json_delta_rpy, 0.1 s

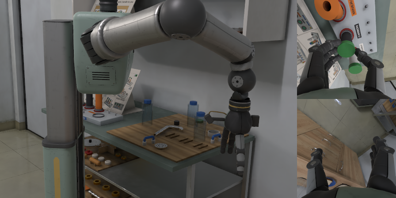R 467 -301 204, 0 0 -100, 0 100 0, 126, tips 0 -75 145, 23 74 147, 0 74 147, -23 74 147. L -192 843 146, 0 2 -100, -92 -40 -1, 41, tips 0 29 145, 23 -22 145, 0 -30 147, -23 -20 146. Base. Camera 241 -1297 614, -3 97 -23, 100 4 2

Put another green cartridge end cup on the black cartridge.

{"left": {"position": {"x": -0.1, "y": -1.3, "z": -0.6}, "grip": 0.21}}
